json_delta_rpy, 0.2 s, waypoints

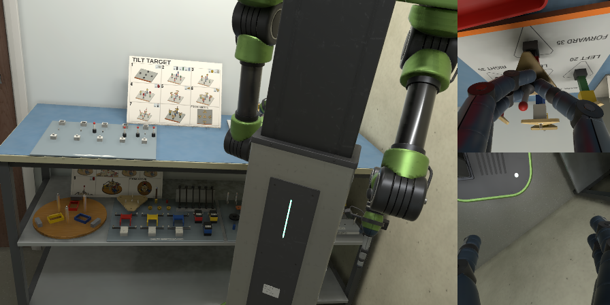R 128 -221 758, 21 0 -98, 98 0 21, 126, tips 0 -75 146, 12 74 147, -12 74 147. L 511 252 941, 52 19 -83, -25 97 7, 0, tips 0 8 143, 12 -6 145, -12 -13 146. Base. Camera -1010 -96 1509, 86 28 -42, 36 -93 12

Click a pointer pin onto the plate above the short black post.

{"right": {"position": {"x": 0.0, "y": 0.1, "z": -0.2}, "rotation": {"roll": 0.1, "pitch": -0.1, "yaw": 0.0}, "index": {"index_x": 0.0, "index_y": -0.1, "index_z": 0.0}, "middle": {"middle_x": 0.0, "middle_y": -0.1, "middle_z": 0.0}}, "left": {"position": {"x": 1.0, "y": 2.2, "z": -0.4}, "rotation": {"roll": -1.5, "pitch": 0.5, "yaw": -0.8}, "thumb": {"thumb_x": 0.0, "thumb_y": -11.1, "thumb_z": -4.9}, "index": {"index_x": 0.0, "index_y": 7.8, "index_z": -3.5}, "middle": {"middle_x": 0.0, "middle_y": 12.1, "middle_z": -4.8}}, "base": {"forward": -0.2, "left": 0.0, "turn_left": 0.0}}
